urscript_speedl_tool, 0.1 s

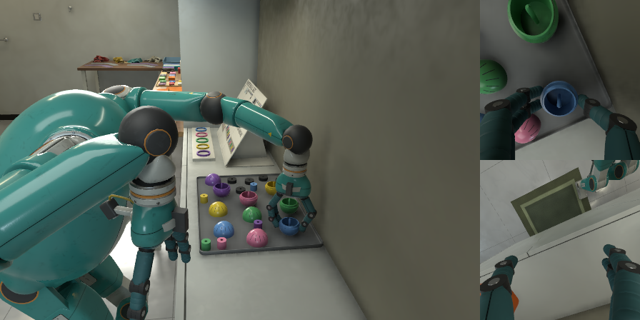R -111 375 416, 0 100 0, 23 0 97, 126, tips 0 -75 146, 12 74 147, -12 74 147. L 143 510 798, 0 100 0, 91 0 -42, 50, tips 0 34 146, 12 -33 146, -12 -33 146. Base. Camera 543, 1 38 92, 100 -2 0

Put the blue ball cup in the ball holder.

speedl(in_tool([0.000, 0.000, 0.000, 0.00, 0.00, 0.00]), a=5) # right
rq_move(0) # right
set_thumb([0.000, 0.000, 0.000]) # right
set_index([0.000, 0.000, 0.000]) # right
set_middle([0.000, 0.000, 0.000]) # right
speedl(in_tool([-0.010, 0.001, -0.014, 0.00, 0.00, 0.00]), a=5) # left
rq_move(184) # left
set_thumb([0.000, -0.034, 0.001]) # left
set_index([0.000, -0.033, 0.000]) # left
set_middle([0.000, 0.025, -0.010]) # left
set_base([0.000, 0.000, 0.00])
